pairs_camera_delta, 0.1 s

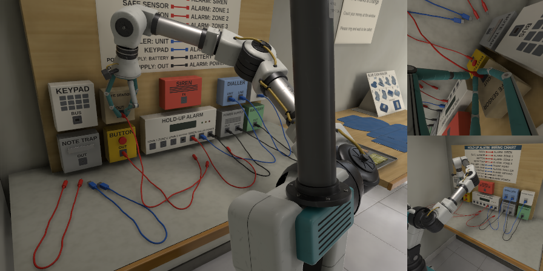R -260 -68 904, -22 78 59, -53 -60 60, 16, tips 0 -19 167, 10 7 201, -10 7 201. Base. Camera 495, 5 -92 -39

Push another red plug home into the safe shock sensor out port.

position x=+0 y=+0 z=-1 grip=+9 thumb thumb_x=+0 thumb_y=+0 thumb_z=+0 index index_x=+5 index_y=+3 index_z=+0 middle middle_x=-5 middle_y=+3 middle_z=+0 | base forward=+0 left=+0 turn_left=+0.0
